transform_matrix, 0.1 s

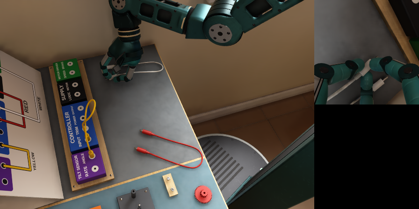R 451 245 42, 19 32 -93, 98 -1 19, 10, tips 0 -13 152, 12 7 152, -12 7 152. Base. Camera -5 544 757, 35 -39 -85, -68 -73 6
matrix: -0.055 0.981 0.185 0.451 0.946 -0.008 0.323 0.245 0.318 0.193 -0.928 0.042; gripper: 0.010; thumb: 0.000 -0.013 0.152; index: 0.012 0.007 0.152; middle: -0.012 0.007 0.152
base: 0.000 0.000 0.000

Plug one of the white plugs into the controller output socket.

matrix: -0.040 0.980 0.195 0.451 0.947 -0.026 0.321 0.245 0.320 0.197 -0.927 0.044; gripper: 0.000; thumb: 0.000 0.000 0.146; index: -0.004 -0.002 0.143; middle: 0.005 -0.003 0.142
